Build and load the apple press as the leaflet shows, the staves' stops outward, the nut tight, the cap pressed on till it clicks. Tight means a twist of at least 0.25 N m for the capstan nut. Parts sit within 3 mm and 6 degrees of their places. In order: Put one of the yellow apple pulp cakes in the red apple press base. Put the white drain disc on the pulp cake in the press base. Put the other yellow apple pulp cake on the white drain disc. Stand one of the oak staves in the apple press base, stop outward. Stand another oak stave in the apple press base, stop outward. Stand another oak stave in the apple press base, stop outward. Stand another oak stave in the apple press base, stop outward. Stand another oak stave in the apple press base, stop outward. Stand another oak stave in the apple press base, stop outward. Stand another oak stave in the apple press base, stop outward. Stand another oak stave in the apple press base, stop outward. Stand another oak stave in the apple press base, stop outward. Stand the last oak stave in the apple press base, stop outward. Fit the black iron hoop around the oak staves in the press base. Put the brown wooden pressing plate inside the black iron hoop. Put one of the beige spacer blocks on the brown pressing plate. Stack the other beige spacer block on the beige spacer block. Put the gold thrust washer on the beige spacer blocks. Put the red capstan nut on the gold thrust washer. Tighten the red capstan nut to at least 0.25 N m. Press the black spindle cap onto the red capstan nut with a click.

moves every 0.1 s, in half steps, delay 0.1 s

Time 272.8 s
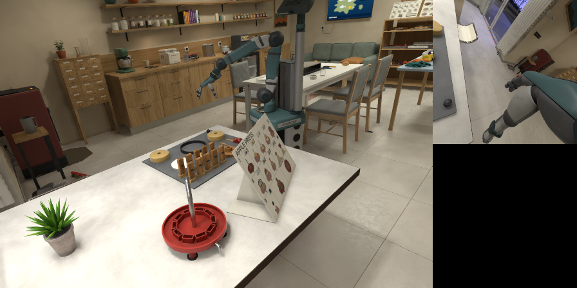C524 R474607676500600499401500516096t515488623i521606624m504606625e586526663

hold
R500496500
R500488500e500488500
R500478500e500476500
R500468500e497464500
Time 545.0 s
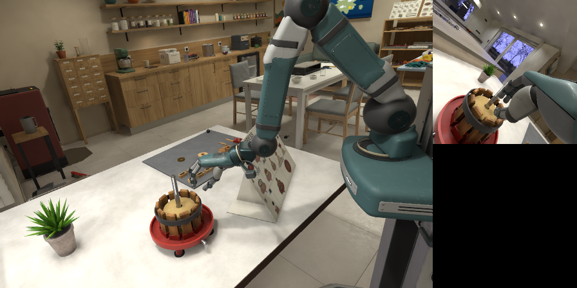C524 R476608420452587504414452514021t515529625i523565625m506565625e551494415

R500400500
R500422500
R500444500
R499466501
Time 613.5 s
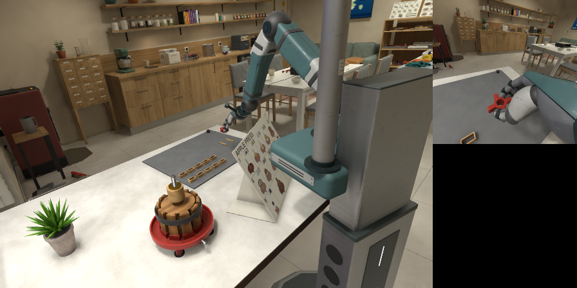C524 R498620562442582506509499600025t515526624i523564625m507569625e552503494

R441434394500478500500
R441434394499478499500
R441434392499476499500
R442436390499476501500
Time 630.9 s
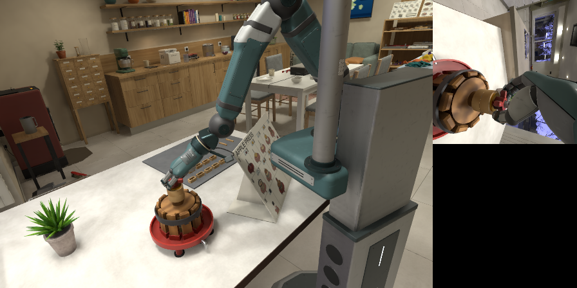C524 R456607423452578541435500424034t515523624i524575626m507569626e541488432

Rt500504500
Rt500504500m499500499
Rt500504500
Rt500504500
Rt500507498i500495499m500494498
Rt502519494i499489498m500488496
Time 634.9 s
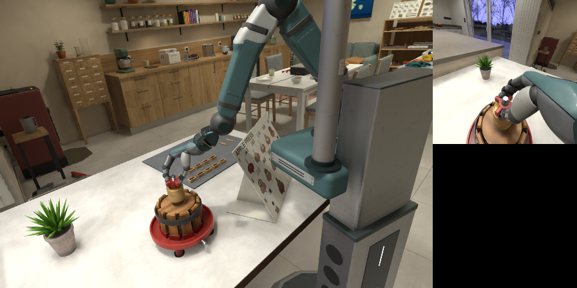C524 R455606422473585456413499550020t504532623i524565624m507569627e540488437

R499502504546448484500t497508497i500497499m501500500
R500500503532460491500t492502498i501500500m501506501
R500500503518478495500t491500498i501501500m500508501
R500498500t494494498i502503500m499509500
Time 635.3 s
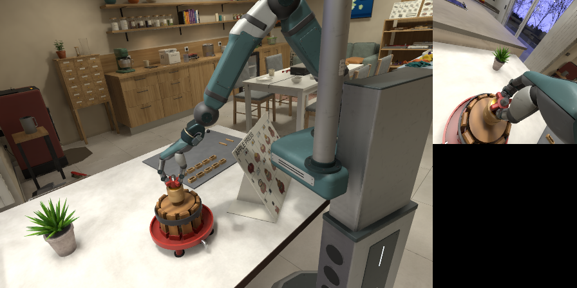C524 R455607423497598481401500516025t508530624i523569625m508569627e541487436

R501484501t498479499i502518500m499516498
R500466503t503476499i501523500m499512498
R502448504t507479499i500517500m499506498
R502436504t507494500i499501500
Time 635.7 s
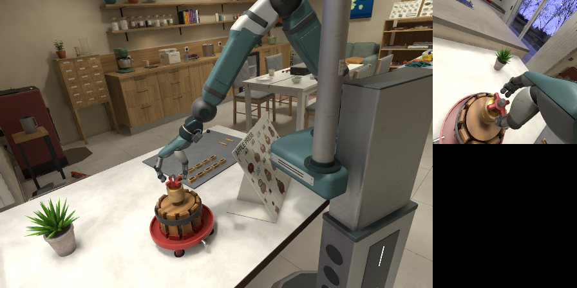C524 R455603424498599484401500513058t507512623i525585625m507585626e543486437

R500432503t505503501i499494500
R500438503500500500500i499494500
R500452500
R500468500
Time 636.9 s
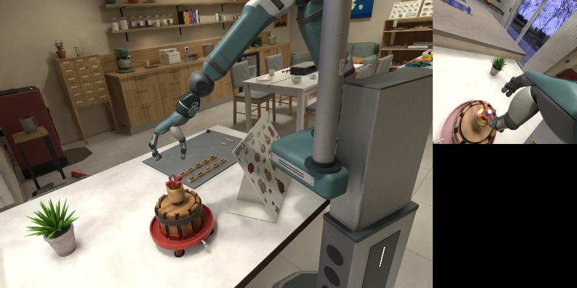C524 R456586425498599484401500515062t515508624i524585625m507585625e557480435

B451501466
R504500498 B444502460
B439502456
R500500503 B438503456
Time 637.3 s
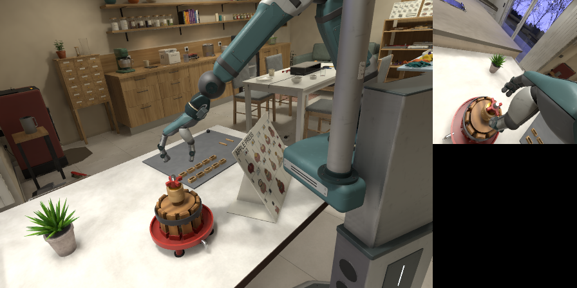C524 R465586419496599485403500525062t515508624i524585625m507585625e567480418

B441502459
B448502464
B458501471
R499500504 B471501479
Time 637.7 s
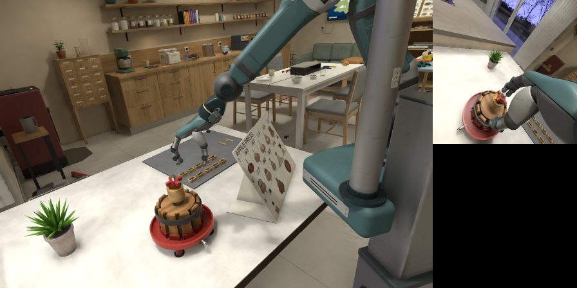C524 R473585412495599485406500535062t515508624i524585625m507585625e573480403

R499500501 B486500490
R499500501 B496500494
B501500490
B501500479
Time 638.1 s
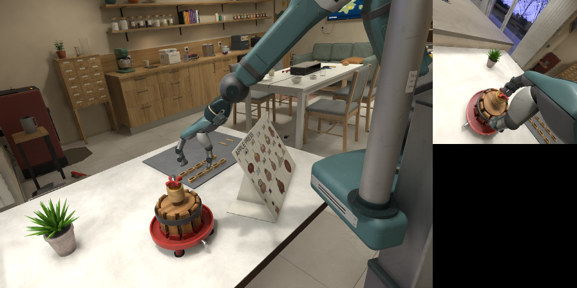C524 R476586411494599485408500539062t515508624i524585625m507585625e576480397

B501500468
R501500501 B500500458
B501500450
R500500503 B501500443
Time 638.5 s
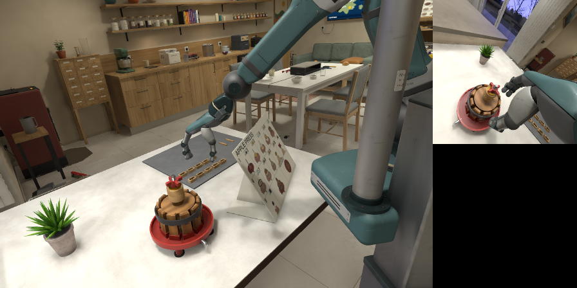C524 R479586422493599486411500546062t515508624i524585625m507585625e577480400

B501500436
B501500430
B501500425
R501500501 B502500421
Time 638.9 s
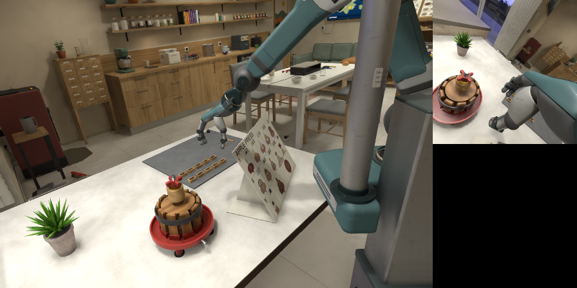C524 R490586445491599488421500562062t515508624i524585625m507585625e582480406

B502500418
B501500417
B501500417
B501500417
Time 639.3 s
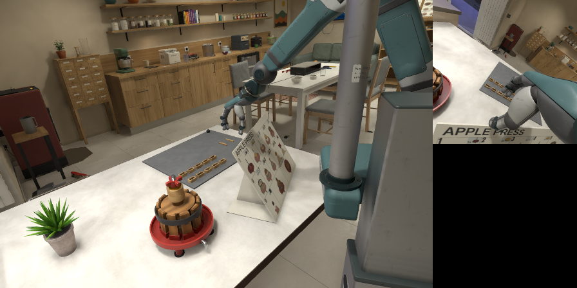C524 R509586472488599490438500579062t515508624i524585625m507585625e590480411

B502500420
B501500424
B501500429
B501500434
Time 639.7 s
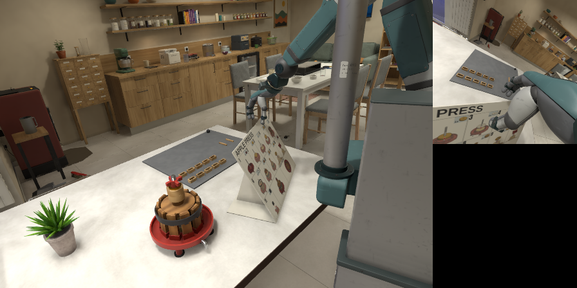C524 R534586493486599493458500591062t515508624i524585625m507585625e598480415

B501500441
B501500449
B501500458
R500498497 B501500467
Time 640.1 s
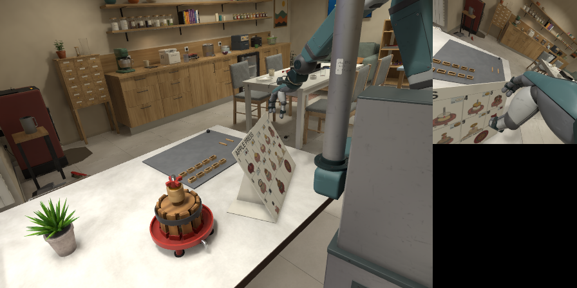C524 R558586505485599496477500597062t515508624i524585625m507585625e607480417

B500500476
R499500499 B500500486
B501500495
B506500500
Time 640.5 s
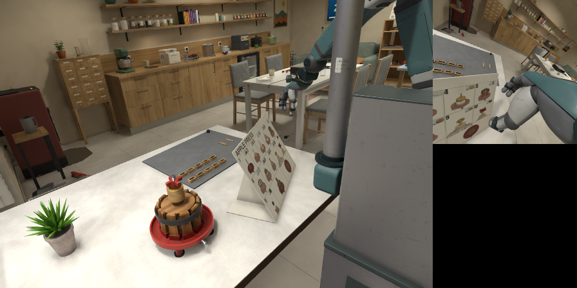C524 R566586508485599497482500598062t515508624i524585625m507585625e608480417

B514500502
B523500502
B532500501
B540500501
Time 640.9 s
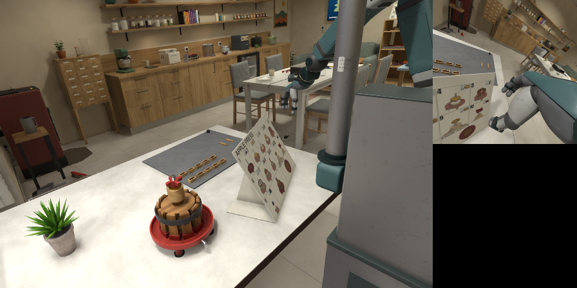C524 R569585511485599497482500598062t515508624i524585625m507585625e612480421

B546500501
B553500502
B559500502
B564501503
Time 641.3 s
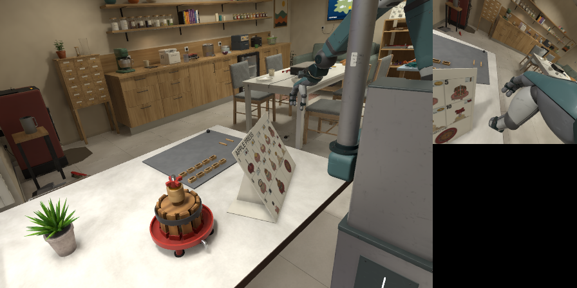C524 R582586524485599497482500598062t515508624i524585625m507585625e626480434

B566501503
B570500502
B572500501
B573500503
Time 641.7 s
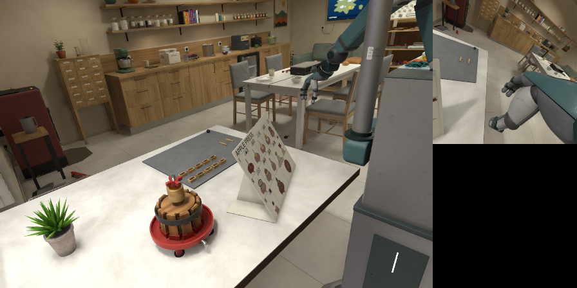C524 R601586543485599497481500598062t515508624i524585625m507585625e645480453

B572500503
B571500503
B569501504
B565501503
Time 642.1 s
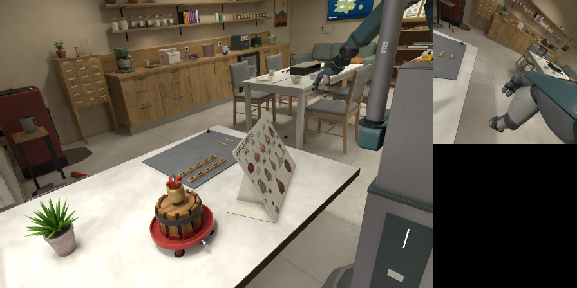C524 R622586564485599497480500598062t515508624i524585625m507585625e667480475

B562500501
B556500500
B549500502
B542500502
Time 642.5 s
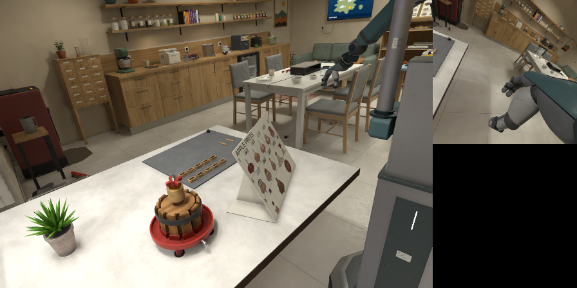C524 R640586583485599496479500598062t515508624i524585625m507585625e685480493

B535500501
B528500501
B519500501
B510500501
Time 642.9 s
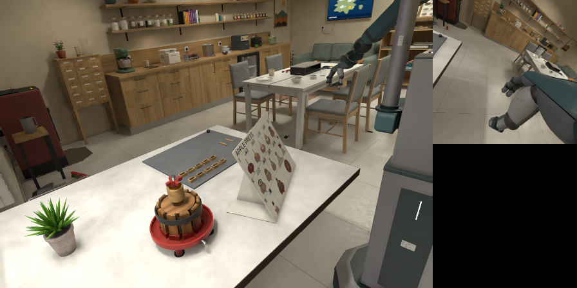C524 R650586594485599496479500598062t515508624i524585625m507585625e696480504

R497498497 B504500503
B503500511
B506500522
R500500500 B511501533
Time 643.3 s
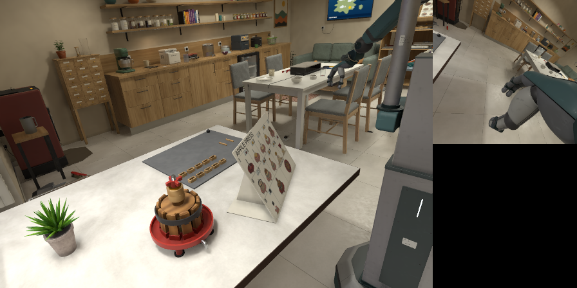C524 R650585595485599496478500598062t515508624i524585625m507585625e698480506

B515501542
B518501550
R500500500 B521501558
B524502566
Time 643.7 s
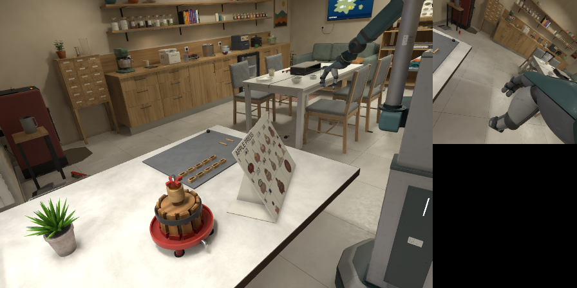C524 R639585593485599494466500594062t515508624i524585625m507585625e697480510

B526502573
B527502575
R499500499 B529502578
B529502581
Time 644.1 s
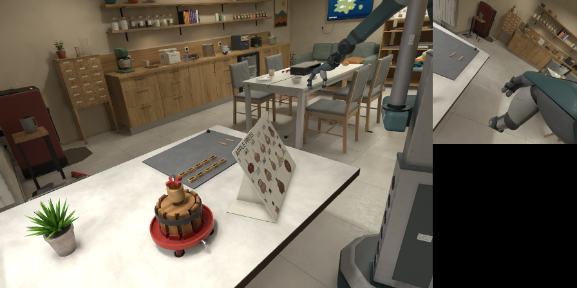C524 R619585585487599491445500584062t515508624i524585625m507585625e694480519

B529502582
B528502580
B528502577
B526502573
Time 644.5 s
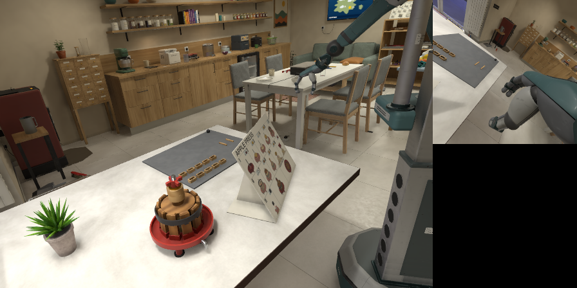C524 R603585574489599489429500570062t515508624i524585625m507585625e690480524

B524502567
B521502559
B518501551
R501500501 B515501541
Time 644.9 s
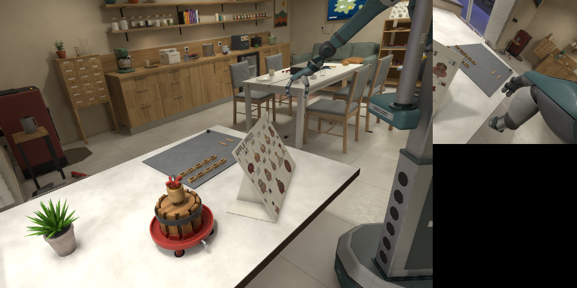C524 R590586560492599487416500554062t515508624i524585625m507585625e686480529

B512501533
B508501523
B503501512
R501500501
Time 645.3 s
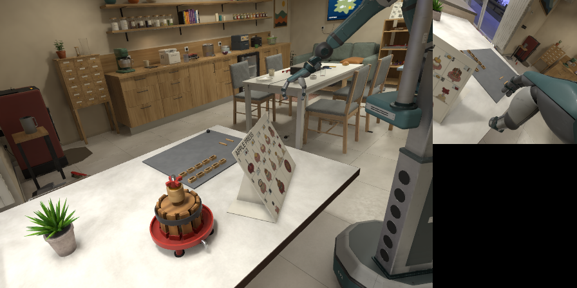C524 R585586553493599486411500546062t515508624i524585625m507585625e683480532

hold
hold
B500500500
B501500503
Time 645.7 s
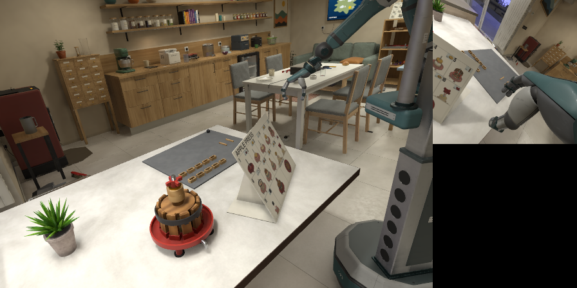C524 R585586553493599486411500546062t515508624i524585625m507585625e683480532

B504500512
B507500525
R500500500 B510500536
B513501545
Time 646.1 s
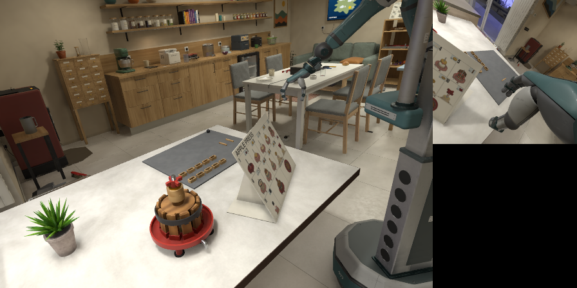C524 R583586549494599486409500542062t515508624i524585625m507585625e682480532

B516501554
R499500499 B519501561
B520501568
B522501574
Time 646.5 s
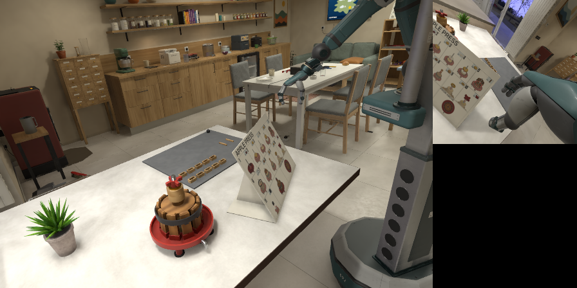C524 R577586534496599485404500527062t515508624i524585625m507585625e677480533

B523502578
B523502580
B522502579
B522502577
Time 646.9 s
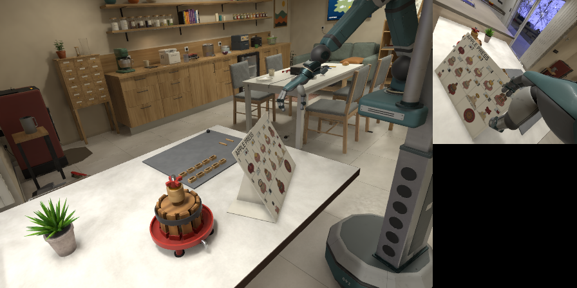C524 R572586509500599484400500502062t515508624i524585625m507585625e669480533

B522502574
B520501569
B518501562
B515501555
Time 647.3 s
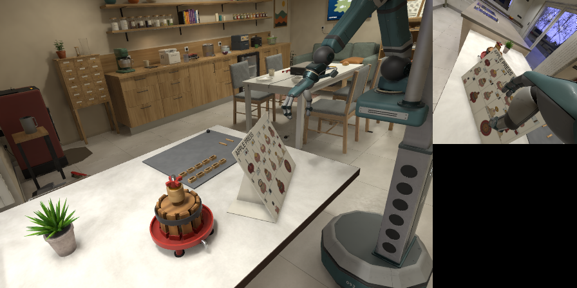C524 R573586490503599484401500483062t515508624i524585625m507585625e664480532

B512501546
B509501536
R501500501 B507501525
B503501513
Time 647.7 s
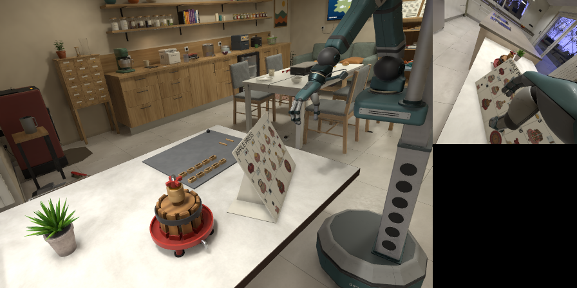C524 R576586476505599485405500470062t515508624i524585625m507585625e661480531

R500498503 B502501507
B505501510
B510501519
R497502500 B515501527
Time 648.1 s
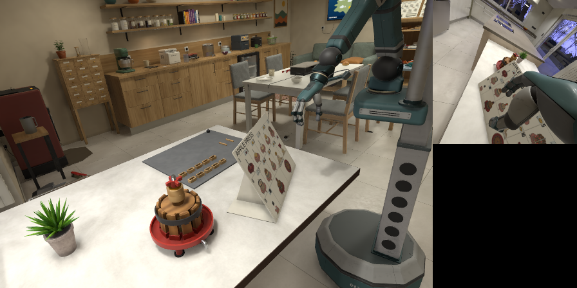C524 R577585474505599485406500466062t515508624i524585625m507585625e660480531

B519501535
B523501542
B527502549
R500500500 B531502556
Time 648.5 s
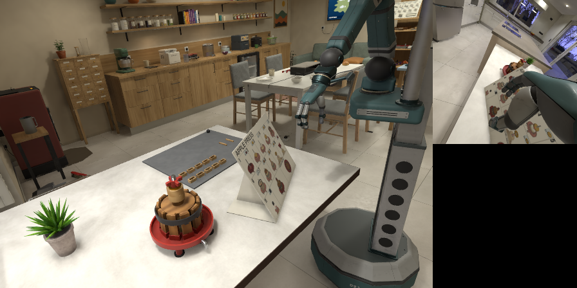C524 R578586465507599486410500456062t515508624i524585625m507585625e654480531

B535502561
R501500499 B538502566
B539503572
B541503577
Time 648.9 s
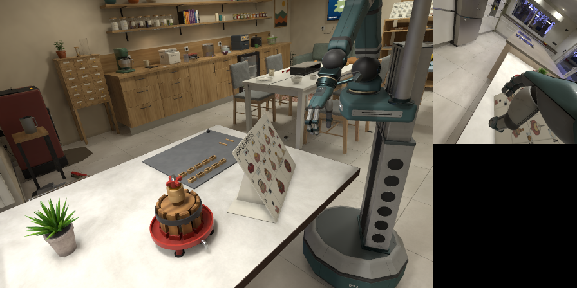C524 R582586450510599488422500438062t515508624i524585625m507585625e641480530

B542503578
B544503580
B544503582
B544503583
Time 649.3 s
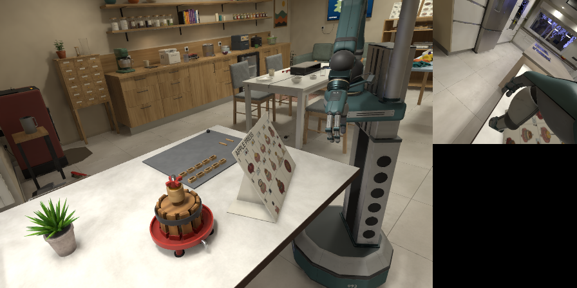C524 R590586436512599490436500423062t515508624i524585625m507585625e631480527

B542503581
B541503579
B539503575
B537503570
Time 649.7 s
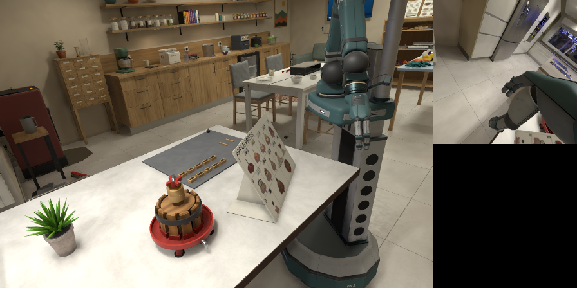C524 R602586422514599493457500410062t515508624i524585625m507585625e620480521

B535503565
B531502557
B527502550
R500500500 B523502542
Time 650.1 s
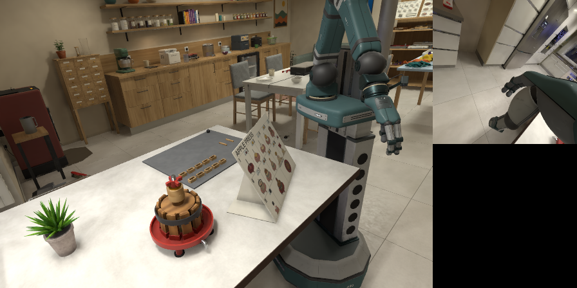C524 R614586413515599496476500403062t515508624i524585625m507585625e612480514

B520501535
B515501526
R499498501 B510501518
R500498503 B505501511
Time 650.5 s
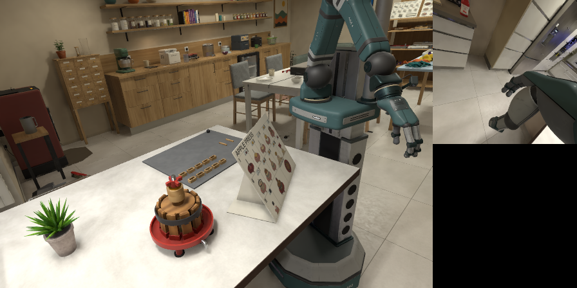C524 R621586409516599498486500401062t515508624i524585625m507585625e608480509

hold
hold
R491490516t500505500i500494500m500494500 B500500500
R478478534499502501500m500490500
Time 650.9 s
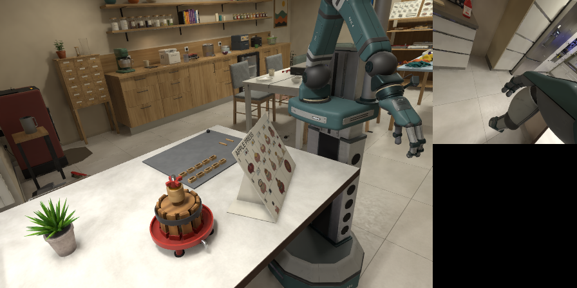C524 R621586409516599498488500401062t515508624i524585625m507585625e607480508

R458468554499506501500t500505500i500494500m500495500
R440468567500508503500t500504500i500495500m500495500
R421476577502514504500t500504500i500496500
R403484582502518504500t500504500
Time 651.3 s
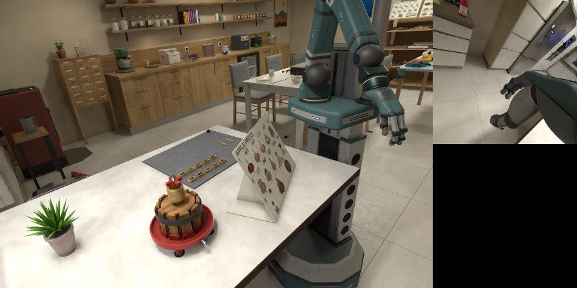C524 R612579421514599497483499401047t515514624i524577625m507577625e605476525

R392492583502522504500
R387498582503524505500t501510499i500495500m500495499
R386500581503528505500t500503500i500499500m500498500
R383502581502530507500t500508499i500496500m500496499
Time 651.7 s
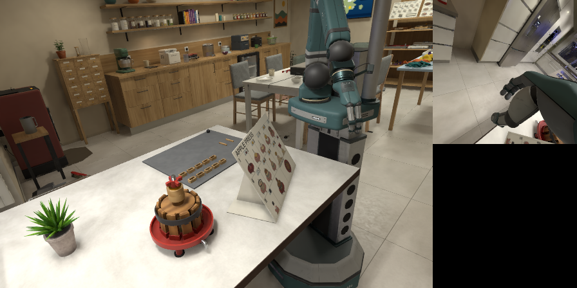C524 R593578436511599495469499405040t515519624i524575625m507574625e604475537

R383500581502532507500t499496501i500502501m500503501
R383500581503532505500
R382500582505534507500i500503500
R380502584505536507500t500498500m500501500
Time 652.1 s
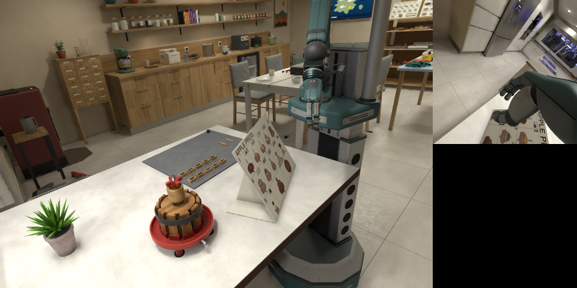C524 R568578454506600494446498416040t515520625i524574626m507575625e610475548

R382500585503536505500
R381500587504536504500
R381500587506536505500
R381500587506536505500
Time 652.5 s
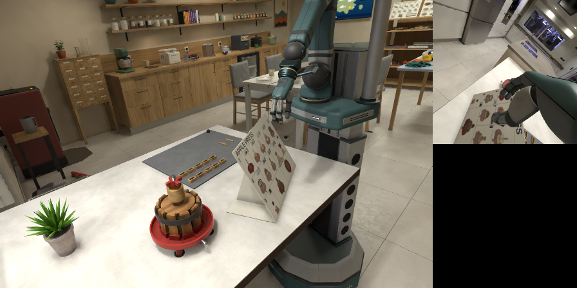C524 R548578468503600495429498430042t515519624i524575625m507575625e612475547

R382500588506534505500
R384500589506532505500
R387500595506532505500
R393500600506530505500
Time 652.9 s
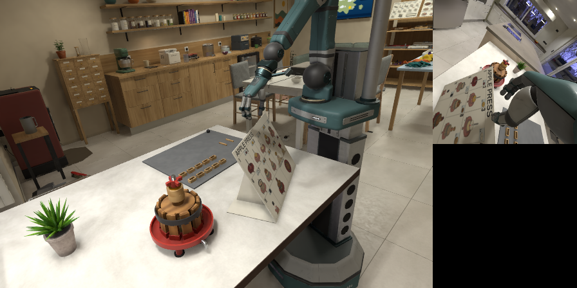C524 R525578484500600498414498449042t515519624i524575625m507575625e609475541

R403500609506530505500
R415500617506530502500
R431500626506530502500
R444500635507528504500
